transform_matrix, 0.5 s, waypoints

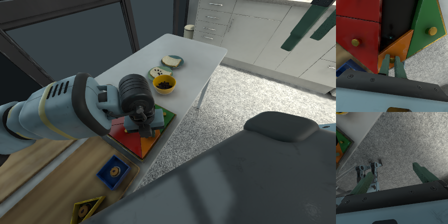R 323 -447 332, 0 0 -100, 0 -100 0, 110. L 398 -52 54, 0 -1 -100, -33 -94 1, 14. Base. Camera 211 -33 443, 52 -26 -81, -45 -89 0
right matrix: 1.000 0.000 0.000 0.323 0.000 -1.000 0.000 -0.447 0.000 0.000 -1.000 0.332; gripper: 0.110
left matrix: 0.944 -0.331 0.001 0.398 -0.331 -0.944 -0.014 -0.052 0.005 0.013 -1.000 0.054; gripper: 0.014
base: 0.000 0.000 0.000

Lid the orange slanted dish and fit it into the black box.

left matrix: 0.944 -0.331 -0.003 0.399 -0.331 -0.944 -0.020 -0.052 0.004 0.020 -1.000 0.052; gripper: 0.034
